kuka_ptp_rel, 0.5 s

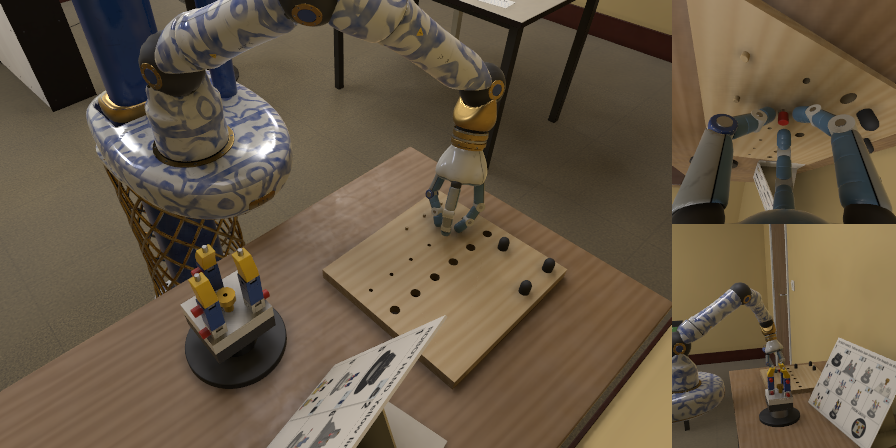R joints -17 54 35 87 -56 67 78, 509 256 42, 17 -34 -93, 98 -3 19, 24, tips 0 -20 146, 18 10 147, -18 10 147. Torso joints 570. Base. Camera 873 -322 704, -54 45 -71, 66 75 -2

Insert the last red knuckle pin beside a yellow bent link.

GRIP(0.0)
SET_thumb({thumb_x 0.0, thumb_y 5.2, thumb_z 0.0})
SET_index({index_x -4.7, index_y -3.4, index_z 0.1})
SET_middle({middle_x 6.6, middle_y -4.6, middle_z 0.1})
